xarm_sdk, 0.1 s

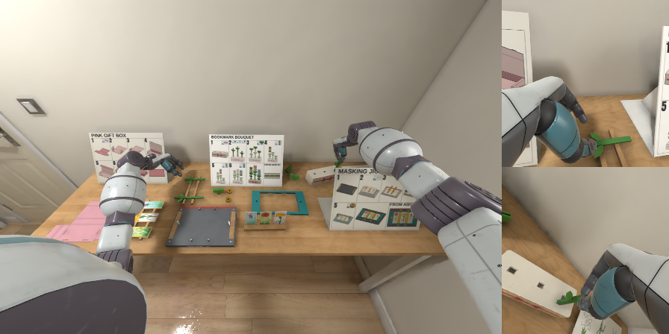R 982 -210 156, 4 -28 -96, 90 43 -9, 0, tips 22 48 153, 24 71 154, 9 56 79. L 649 644 95, 23 -53 -81, -90 -43 2, 18, tips 21 -31 153, 22 -85 155, 9 -54 93. Base. Head 19 42. Camera 114 27 751, 71 24 -66, 33 -95 0
right.set_servo_cartesian([981.9, -210.4, 156.0, -174.4, 15.7, 117.4])
right.set_gripper_position(0)
right.move_thumb(21.8, 48.5, 152.8)
right.move_index(24.3, 71.3, 154.2)
right.move_middle(8.8, 55.6, 78.9)
left.set_servo_cartesian([649.4, 644.3, 94.7, 178.7, -35.5, -64.1])
left.set_gripper_position(129)
left.move_thumb(21.1, -31.1, 153.1)
left.move_index(22.5, -85.2, 154.7)
left.move_middle(8.8, -54.0, 93.0)
base.move(0.0, 0.0, 0.0)
head.move(19.1, 41.6)

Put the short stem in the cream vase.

right.set_servo_cartesian([982.9, -210.3, 156.0, -175.5, 16.6, 117.8])
right.set_gripper_position(3)
right.move_thumb(24.1, 60.6, 148.7)
right.move_index(26.2, 58.7, 149.7)
right.move_middle(8.8, 55.6, 78.8)
left.set_servo_cartesian([649.3, 644.3, 94.7, 178.7, -35.5, -64.1])
left.set_gripper_position(131)
left.move_thumb(21.2, -31.2, 153.1)
left.move_index(22.1, -85.2, 154.6)
left.move_middle(8.8, -54.1, 93.2)
base.move(0.0, -0.1, 0.0)
